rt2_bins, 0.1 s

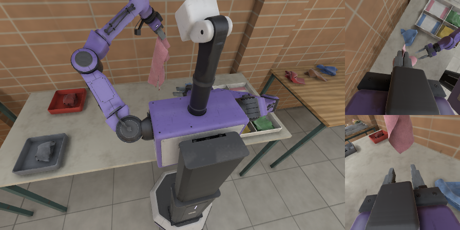R 458 -43 973, 58 75 -32, 80 -61 1, 44. L 549 29 1296, 30 -51 -81, -94 -33 -14, 6. Base. Camera -306 190 1667, 63 -17 -76, -23 -97 3

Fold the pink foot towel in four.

0 129 133 126 131 126 126 136 128 128 128 128 128 138 250 128 128 128
